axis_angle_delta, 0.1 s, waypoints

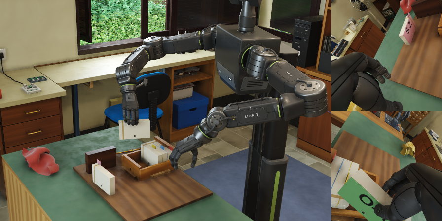R 509 9 1080, -4 -3 -100, 4 100 -3, 19, tips 13 24 104, 18 55 105, 4 55 105, -11 54 102, -23 52 92. L 411 396 1083, 1 -1 -100, -97 26 -1, 42, tips 12 -12 105, 18 -67 106, 3 -66 105, -10 -67 102, -23 -69 91. Base. Camera 823 1683 1835, -24 -89 -38, -97 25 3

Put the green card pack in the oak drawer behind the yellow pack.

right position: -0.5 2.2 0.0; rotation: 0.01 0.07 -1.00 24.2; gripper: 0.4; thumb: 0.1 1.7 -0.5; index: -0.1 -1.0 -0.3; middle: -0.1 -0.3 -0.1; ring: 0.1 -0.3 0.0; little: 0.0 0.1 0.0
left position: 0.0 0.0 0.0; gripper: 4.3; thumb: 0.0 -0.1 -0.1; index: 0.0 -0.1 0.0
base: 0.0 0.1 0.0
